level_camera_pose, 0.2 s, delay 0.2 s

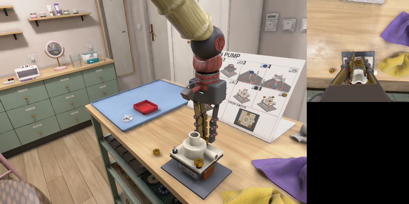R 128 364 513, 1 100 1, 66 0 -75, 23. Camera 466, -4 42 91, 99 11 0
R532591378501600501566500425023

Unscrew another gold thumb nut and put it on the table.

R532591378501600501576500435038
